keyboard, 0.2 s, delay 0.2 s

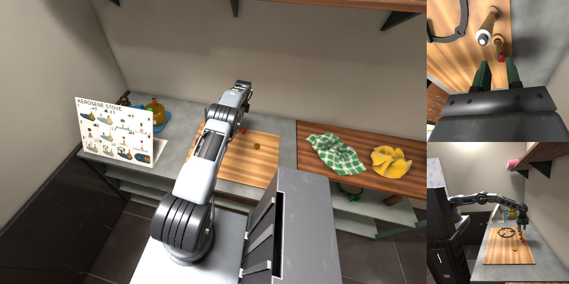R 137 702 717, 0 100 0, 25 0 97, 30. Base. Head -75 52. Camera 836, 0 79 61, 100 0 0

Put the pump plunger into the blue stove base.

> f4 w1
